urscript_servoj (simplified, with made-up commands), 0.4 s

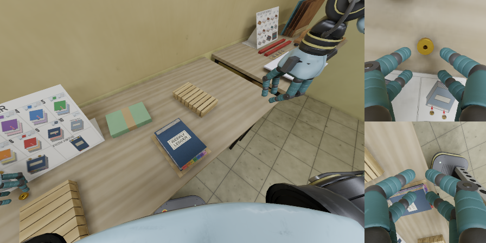R joints -15 102 42 117 -66 107 27, 357 -348 316, 0 0 -100, -99 -17 0, 12, tips 18 -21 131, 19 8 131, -19 8 131, -19 -21 131. L joints 0 113 -47 91 -59 47 104, 297 606 39, 0 0 -100, -59 81 0, 37, tips 18 27 131, 19 -27 131, -19 -27 131, -19 27 131. Torso joints 730. Base. Camera 125 -12 571, 59 -11 -80, -18 -98 0
right: servoj([-0.2698, 1.7805, 0.7369, 2.0433, -1.1602, 1.8717, 0.4737])
right: rq_move(227)
right: set_thumb([0.018, -0.021, 0.131])
right: set_index([0.019, 0.008, 0.131])
right: set_middle([-0.019, 0.008, 0.131])
right: set_ring([-0.019, -0.021, 0.131])
left: servoj([0.0021, 1.9701, -0.8226, 1.5843, -1.0303, 0.8252, 1.8191])
left: rq_move(170)
left: set_thumb([0.018, 0.027, 0.131])
left: set_index([0.019, -0.027, 0.131])
left: set_middle([-0.019, -0.027, 0.131])
left: set_ring([-0.019, 0.027, 0.131])
set_torso([0.730])
set_base([0.000, 0.000, 0.0000])

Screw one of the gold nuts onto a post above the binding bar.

right: rq_move(226)
left: servoj([-0.0082, 1.9557, -0.8183, 1.5781, -1.0406, 0.8173, 1.8240])
left: rq_move(166)
left: set_thumb([0.018, 0.028, 0.131])
left: set_index([0.019, -0.028, 0.131])
left: set_middle([-0.019, -0.028, 0.131])
left: set_ring([-0.019, 0.028, 0.131])
set_base([0.000, 0.000, 0.0006])
